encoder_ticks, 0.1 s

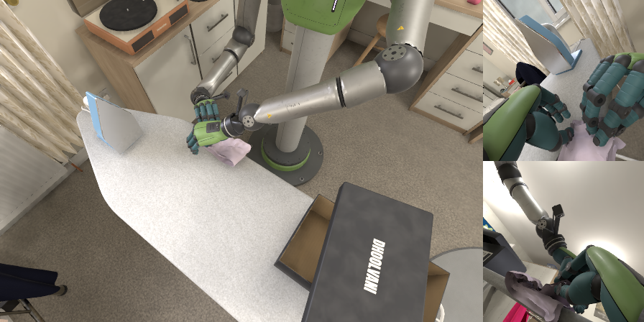R joints 3 7 0 81 134 -60 -121, 538 -109 906, 67 73 -17, 6 17 98, 0, tips 15 39 125, 22 51 126, 4 48 126, -13 47 121, -28 49 110. L joints 86 11 -118 76 59 -8 39, 609 -122 900, 15 -27 -95, -50 81 -31, 15, tips 15 -32 124, 21 -62 125, 4 -63 125, -12 -63 122, -28 -65 109. Camera 900 217 1588, -39 -25 -89, -51 86 -2
2081,2133,2046,2966,3572,1366,673,0,15,39,125,22,51,126,4,48,126,-13,47,121,-28,49,110,3028,2177,710,2909,2715,1957,2488,15,15,-32,124,21,-62,125,4,-63,125,-12,-63,122,-28,-65,109

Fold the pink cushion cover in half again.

2072,2131,2047,2972,3572,1364,672,0,16,56,119,20,40,122,5,43,123,-13,47,121,-28,49,109,3025,2177,710,2907,2713,1957,2487,19,15,-28,125,21,-62,125,4,-63,125,-13,-62,121,-28,-65,109
